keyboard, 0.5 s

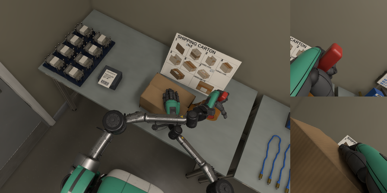R 216 1145 499, 0 77 64, -4 -64 77, 3, tips 37 97 92, 17 113 121, 2 116 124, -10 111 120, -33 105 101. L 464 883 403, 97 24 1, -4 18 -98, 49, tips -17 26 107, 21 -40 66, 4 -36 67, -8 -31 64, -25 -69 109. Base. Camera 2122, 7 91 42, 100 -8 0

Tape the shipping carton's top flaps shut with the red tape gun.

R> x3 L> a2 r18 w1 k1 l2 thumb -2 -1 1 index -1 0 -1
